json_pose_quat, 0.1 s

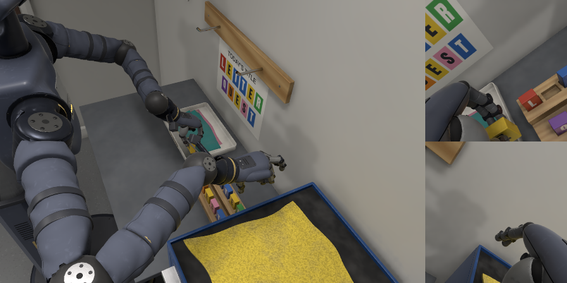R 529 -364 333, 42 1 -91, 91 2 42, 96, tips 15 -12 123, 24 106 124, 7 106 126, -10 40 66, -22 39 59. L 476 -12 143, 1 -6 -100, -100 -1 -1, 13, tips 15 -31 124, 24 -59 125, 7 -59 125, -10 -43 56, -22 -42 50. Base. Camera 179 -794 1011, 30 63 -72, 92 -40 4
{"right": {"position": [0.529, -0.364, 0.333], "rotation": [0.150, 0.684, 0.697, 0.153], "gripper": 0.096, "thumb": [0.015, -0.012, 0.123], "index": [0.024, 0.106, 0.124], "middle": [0.007, 0.106, 0.126], "ring": [-0.010, 0.040, 0.066], "little": [-0.022, 0.039, 0.059]}, "left": {"position": [0.476, -0.012, 0.143], "rotation": [0.015, 0.709, -0.705, 0.024], "gripper": 0.013, "thumb": [0.015, -0.031, 0.124], "index": [0.024, -0.059, 0.125], "middle": [0.007, -0.059, 0.125], "ring": [-0.010, -0.043, 0.056], "little": [-0.022, -0.042, 0.050]}, "base": [0.000, 0.000, 0.000]}

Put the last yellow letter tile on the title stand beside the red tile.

{"right": {"index": [0.024, 0.106, 0.125], "little": [-0.021, 0.039, 0.059]}, "left": {"position": [0.480, -0.055, 0.144], "rotation": [0.015, 0.709, -0.705, 0.025], "gripper": 0.000, "thumb": [0.015, -0.045, 0.120], "index": [0.022, -0.052, 0.123], "middle": [0.006, -0.051, 0.122]}}
